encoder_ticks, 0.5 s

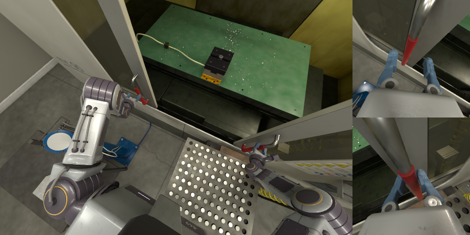R joints 93 29 6 87 -18 59 -28, 504 -372 31, 89 -26 -37, -27 -96 1, 22. L joints 105 16 -25 101 -20 56 0, 447 444 66, 81 31 -50, 36 -93 0, 54. Torso joints 771. Base. Camera 210 24 718, 32 16 -93, 45 -89 0
3109,2381,2118,3041,1848,2724,1728,22,3247,2234,1760,3199,1821,2680,2052,54,771,0,0,2048

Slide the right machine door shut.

3087,2302,2264,3109,1942,2806,1697,0,3246,2234,1754,3197,1815,2679,2050,54,771,0,0,2048
